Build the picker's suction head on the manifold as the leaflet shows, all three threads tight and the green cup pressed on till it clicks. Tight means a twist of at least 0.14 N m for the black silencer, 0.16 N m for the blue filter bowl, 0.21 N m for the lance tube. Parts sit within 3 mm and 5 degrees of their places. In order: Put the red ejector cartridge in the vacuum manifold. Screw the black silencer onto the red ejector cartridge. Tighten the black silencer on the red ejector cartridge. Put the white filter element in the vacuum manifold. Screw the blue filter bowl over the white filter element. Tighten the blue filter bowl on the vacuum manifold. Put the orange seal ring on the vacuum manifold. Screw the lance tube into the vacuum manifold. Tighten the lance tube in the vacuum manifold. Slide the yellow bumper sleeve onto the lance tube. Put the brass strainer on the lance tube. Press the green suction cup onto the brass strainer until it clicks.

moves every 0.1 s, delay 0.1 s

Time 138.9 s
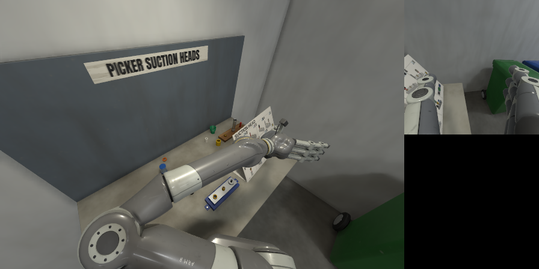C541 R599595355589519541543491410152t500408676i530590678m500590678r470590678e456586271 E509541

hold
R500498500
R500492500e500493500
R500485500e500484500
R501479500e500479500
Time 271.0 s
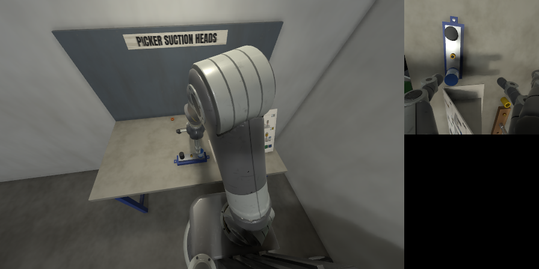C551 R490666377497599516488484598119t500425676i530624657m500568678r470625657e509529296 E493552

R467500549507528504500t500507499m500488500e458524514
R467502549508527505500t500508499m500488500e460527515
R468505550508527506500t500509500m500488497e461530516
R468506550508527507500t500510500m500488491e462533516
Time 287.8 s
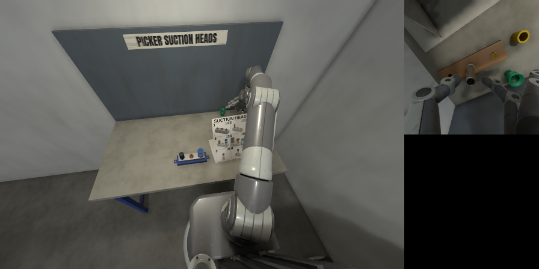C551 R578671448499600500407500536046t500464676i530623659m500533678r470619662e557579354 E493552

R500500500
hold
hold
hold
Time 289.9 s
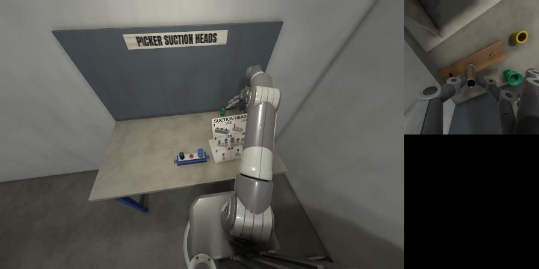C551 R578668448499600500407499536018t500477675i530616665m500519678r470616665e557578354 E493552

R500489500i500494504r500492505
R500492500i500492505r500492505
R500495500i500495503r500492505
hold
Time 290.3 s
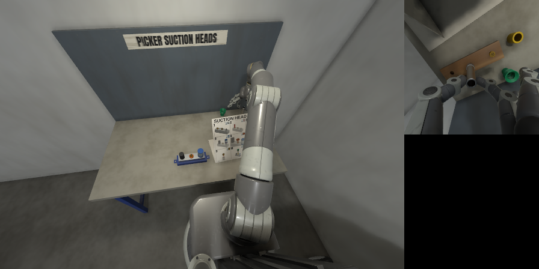C551 R578663448499600500407499536018t500477675i530607671m500519678r470606671e557576353 E493552

Ri500497501
hold
Ri500497502r500499500
Ri500495502
R500497499
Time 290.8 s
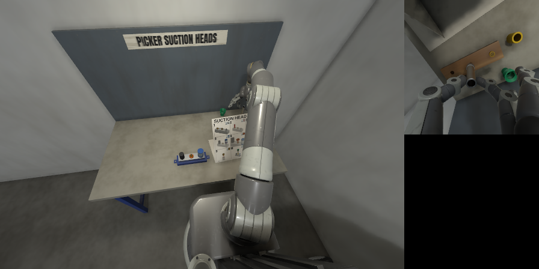C551 R578663448499600500407499536018t500477675i530601673m500519678r470600675e557576353 E493552

R496489498500498500500i500498501r500497501
R489480497500496500500i500497501
R476474493500491500500r500496501
R464472488500486500500
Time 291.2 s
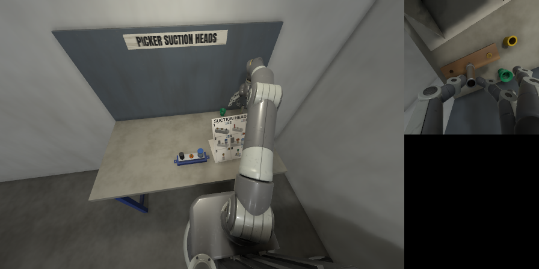C551 R575657447499600500405499532018t500477675i530596676m500519678r470596676e556573352 E493552

R453475484500482500500
R447478481500480500500
R444482479499478500500
R442485477499476501500e478473481
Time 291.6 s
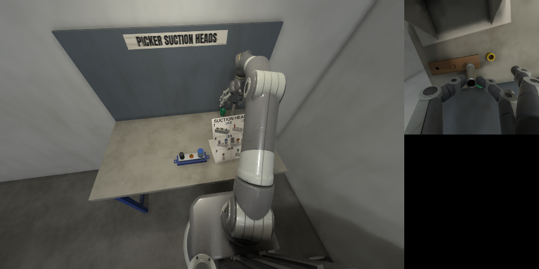C551 R554647439499600501400499503018t500477675i530594676m500519678r470594676e548558344 E493552

R443488475499475501500
R443490472500475501500
R445492470500474501500
R447493467500473501500
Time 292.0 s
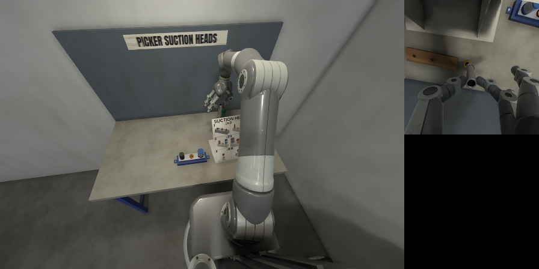C551 R528642428498600501406499465018t500477675i530594676m500519678r470594676e540547334 E493552

R450495463499472500500
R453496458499470500500
R457498454500469501500
R462501450500469501500
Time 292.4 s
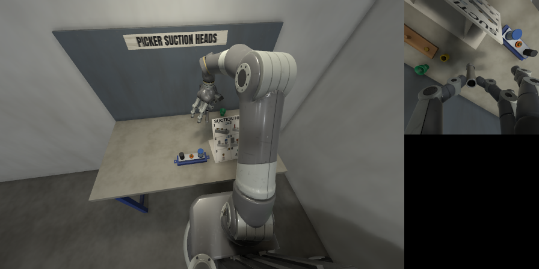C551 R507640410499600500431499427018t500477675i530594676m500519678r470594676e535538323 E493552

R467504447499469500500
R471506446499470500500
R474509445498471500500
R478512445498472500500
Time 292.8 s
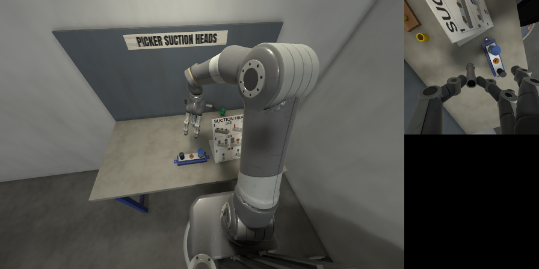C551 R494642390499600500467499406018t500477675i530594676m500519678r470594676e533530310 E493552

R482515450499476500500
R487518457499480500500
R491520468498485500500
R494521478498489500500
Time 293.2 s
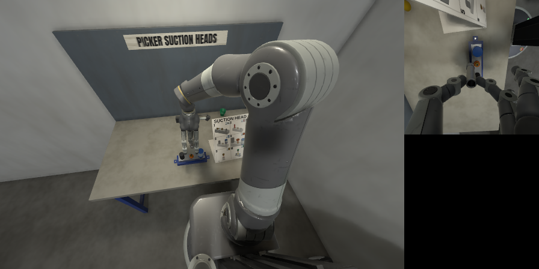C551 R486649368500600498505498400018t500477675i530594676m500519678r470594676e532526300 E493552

R497520488499494500500
R499516495500498500500
R500509498
hold
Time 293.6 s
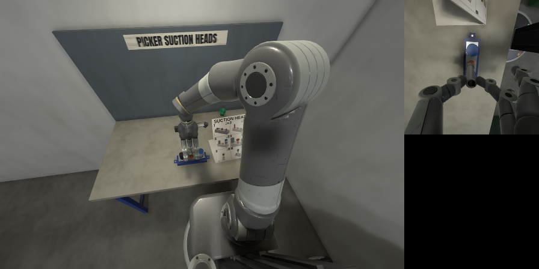C551 R484658361501600497516497401018t500477675i530594676m500519678r470594676e531527302 E493552

R500500500
hold
hold
hold
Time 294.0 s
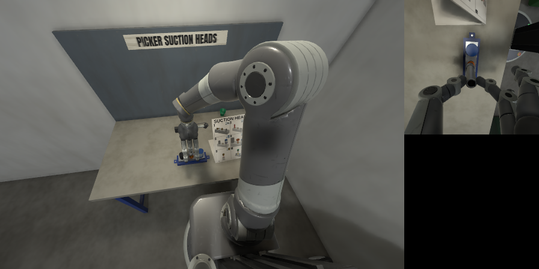C551 R484659361501600497515497401018t500477675i530594676m500519678r470594676e531527302 E493552

R501501499
R501503499
R500504499
R500504499
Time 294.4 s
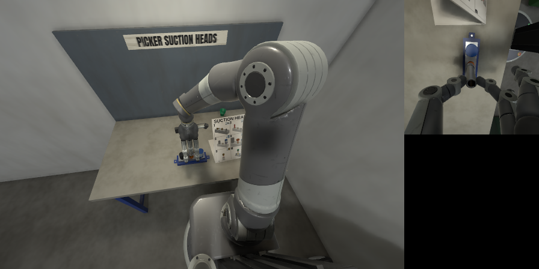C551 R484660361501600497515497401018t500477675i530594676m500519678r470594676e531527303 E493552

R500505499
R500506500
R500506500
R500505500
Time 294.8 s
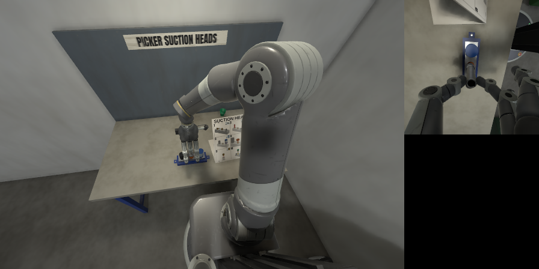C551 R484662360501600497515497401018t500477675i530594676m500519678r470594676e531528304 E493552

R500503500
hold
R500501500
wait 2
R500501500500514500500
R500501500500530500500
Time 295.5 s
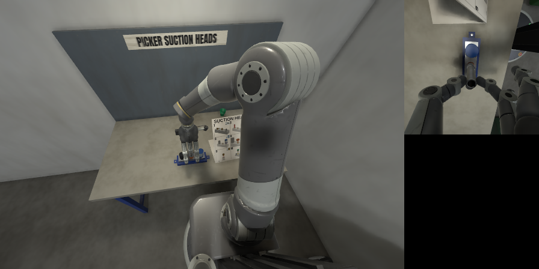C551 R484663361501600497515497401018t500477675i530594676m500519678r470594676e531528305 E493552

R501501499500542500500
R500501499500549500500
R500501499500551501500
R500501499500551501500
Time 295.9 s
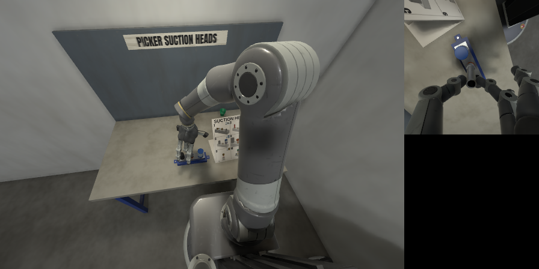C551 R484663360499600497457497410018t500477675i530594676m500519678r470594676e529528304 E493552

R500501499499550500500
R500501500499549500500
R500501500500549500500
R500501499500548500500
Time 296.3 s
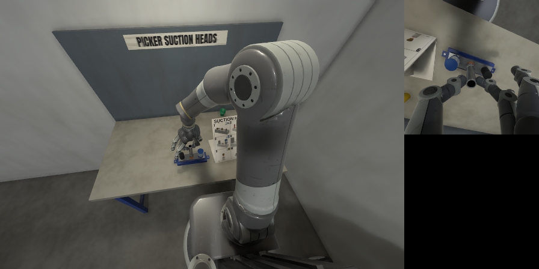C551 R484663360497600499406496465018t500477675i530594676m500519678r470594676e527527301 E493552

R500501499500548500500
R499501500500548500500
R499501500500548500500
R499501499500548501500
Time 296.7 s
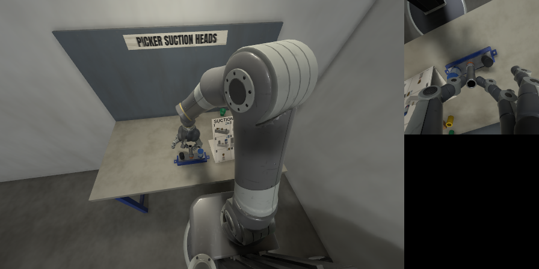C551 R484663361497600501408496539018t500477675i530594676m500519678r470594676e524526298 E493552

R499501500500548501500
R500501500499548500500
R499501500499548500500
R499501500500548500500
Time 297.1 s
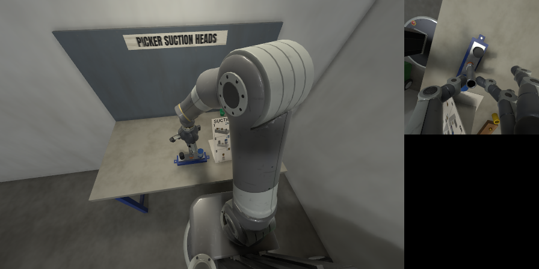C551 R484663361498600503458496591018t500477675i530594676m500519678r470594676e522526297 E493552

R499500500500548500500
R499501500500548500500
R499501500500548500500
R500500500500548500500
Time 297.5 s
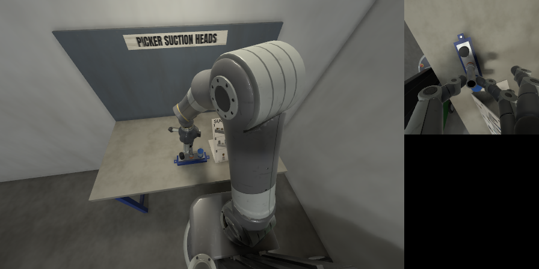C551 R484663361501600503531497595018t500477675i530594676m500519678r470594676e519526296 E493552

R500501500500549500500
R499501500500549500500
R500500500500550500500
R500501500500552500500
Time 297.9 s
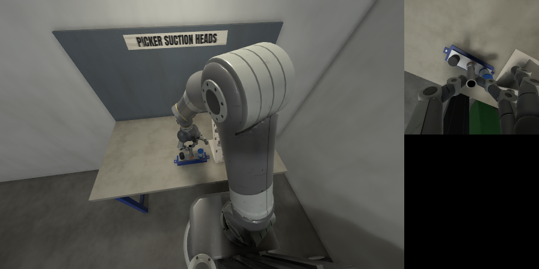C551 R484663361503600502588497548018t500477675i530594676m500519678r470594676e516527295 E493552

R500501500500553500500
R500500500500553500500
R500501500500549500500
R500501500500540500500
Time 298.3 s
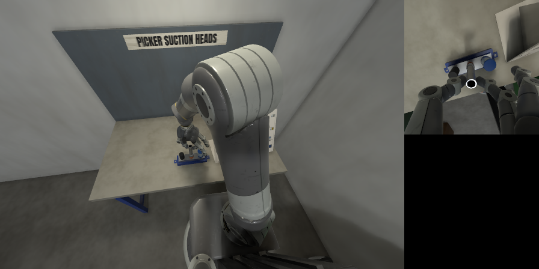C551 R484663361503600499595497469018t500477675i530594676m500519678r470594676e512528295 E493552

R500500500500528500500
R500500500500514500500
hold
hold
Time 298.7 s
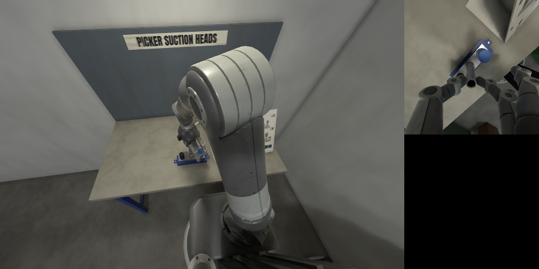C551 R484663360503600498573497431018t500477675i530594676m500519678r470594676e510528294 E493552

R500501500t500508498m500486495
Rt500504499m500494498
Rt500499500m500501500
Rt500498500m500502500
Rt500497500m500503500
Rt500496500m500503500
Rt500493500i500511494m500507500r500511495
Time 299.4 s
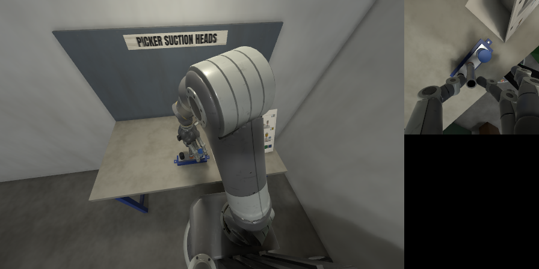C551 R484664360503600498573497431024t500475675i530594676m500522678r470594676e510528294 E493552

Rt500496500i500517491r500517491
Ri500517491r500521488
Ri500516490r500518488
Ri500514489r500513490
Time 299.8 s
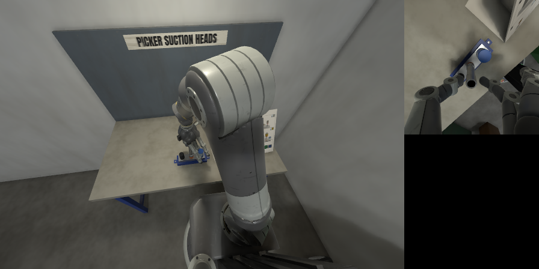C551 R484664360503600498573497431034t500470676i530611668m500528678r470613666e510528294 E493552

R500500500500490500500i500511491r500508494
R500500500500475500500
R500500500500462500500r500502498
R500499500500452501500r500501499
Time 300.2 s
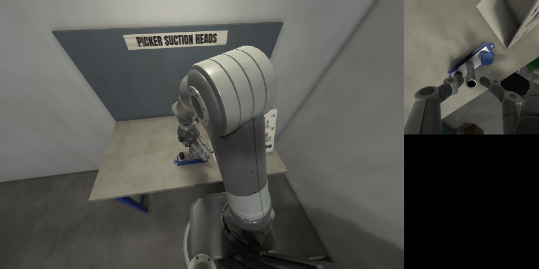C551 R484664361503600499588497452034t500470676i530624658m500528678r470623658e511528295 E493552

R500499500500449501500r500501499
R500499500500449501500
R500500501500449500500
R500500501500450500500
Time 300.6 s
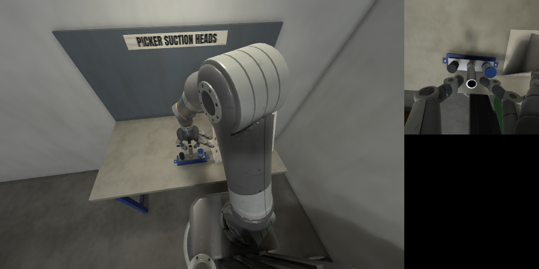C551 R484663361502600501598498519034t500470676i530624657m500528678r470624657e515527295 E493552

R500500500500452501500
R500499500500452501500
R500499500499452500500
R500500500499452500500
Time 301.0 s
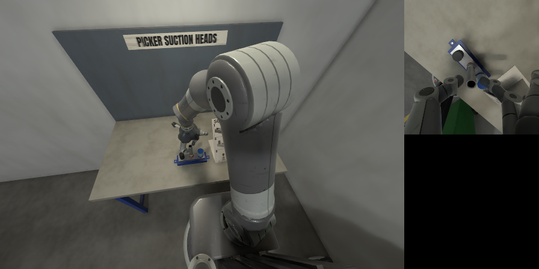C551 R484663361500600502550498587034t500470676i530624657m500528678r470624657e518527296 E493552

R500500500499451500500
R500499500500451500500
R500499500500452500500
R500500500499452500500
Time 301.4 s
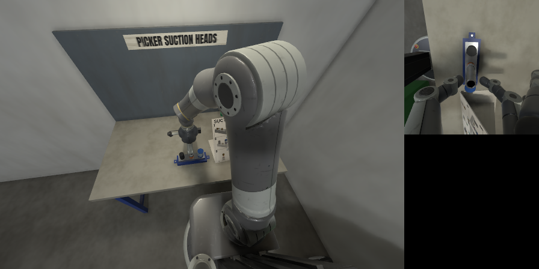C551 R484663361500600501477499597034t500470676i530624657m500528678r470624657e520527298 E493552

R500500500499451500500
R500500500500450500500
R500500499500449499500
R500500499500449499500
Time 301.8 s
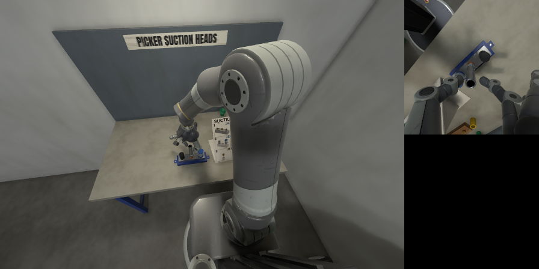C551 R484663361499600500416499554034t500470676i530624657m500528678r470624657e523527299 E493552

R500500500500450500500e502501501
R500500500500450500500
R500499499500449500500
R501500500500449500500
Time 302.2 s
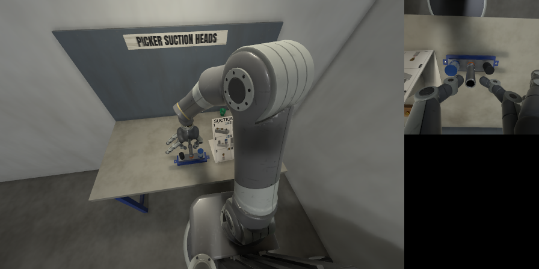C551 R483663360500600500403500478035t500470676i530624657m500528678r470624657e524527300 E493552

R501500500500450500500
R500500499500450500500
R500500499500452500500
R501500500500461500500
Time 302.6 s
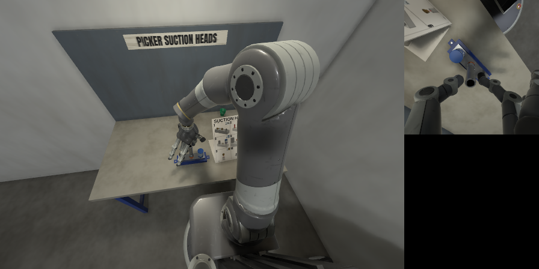C551 R484663360500600500446500416035t500470676i530624657m500528678r470624657e527527301 E493552

R501500500500473500500
R500500500501486500500
hold
hold
